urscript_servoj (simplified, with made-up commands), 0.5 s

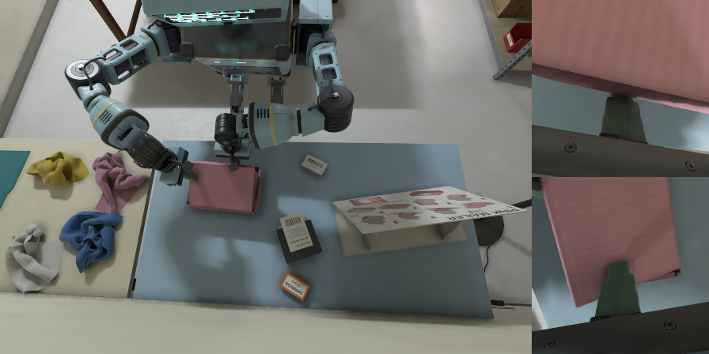R joints 142 34 -103 89 116 -73 -38, 569 -118 145, 1 31 -95, 100 -2 1, 0. L joints 135 15 -97 100 95 -83 83, 484 9 86, 9 0 -100, -2 -100 0, 0. Torso joints 306. Base. Camera 845 197 980, -33 -9 -94, -9 99 -6
right: servoj([2.4737, 0.5849, -1.7914, 1.5477, 2.0217, -1.2812, -0.6573])
right: rq_move(255)
left: servoj([2.3536, 0.2633, -1.7000, 1.7440, 1.6584, -1.4525, 1.4536])
left: rq_move(255)
set_torso([0.306])
set_base([0.000, 0.000, 0.0000])

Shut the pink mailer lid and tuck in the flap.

right: servoj([2.4286, 0.6021, -1.8056, 1.6062, 1.9750, -1.2293, -0.6280])
left: servoj([2.3412, 0.2601, -1.7098, 1.7327, 1.6487, -1.4436, 1.4460])
set_base([0.000, 0.000, 0.0001])
